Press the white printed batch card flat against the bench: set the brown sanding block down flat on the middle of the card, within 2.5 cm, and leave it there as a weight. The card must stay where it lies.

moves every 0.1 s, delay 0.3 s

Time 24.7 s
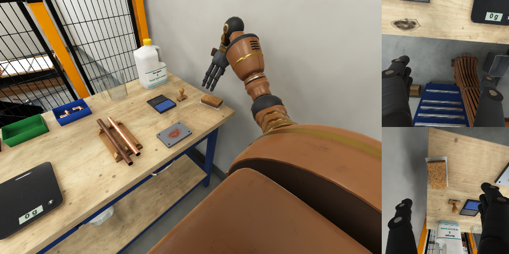C545 R530596434482597515446503416126t500424645i523574647m500574647r477574646e562580354 L369585237500600500574500567126t500576645i523426647m500426647r477426647e398483169

hold
hold
hold
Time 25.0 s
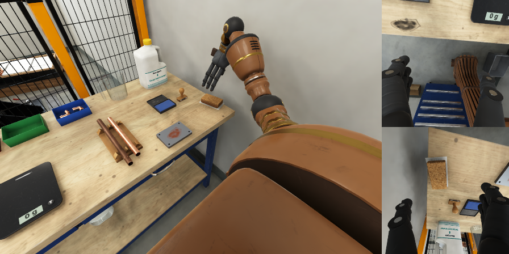C545 R530596434482597515446503416126t500424645i523574647m500574647r477574646e562580353 L369585237500600500574500567126t500576645i523426647m500426647r477426647e398483169

done
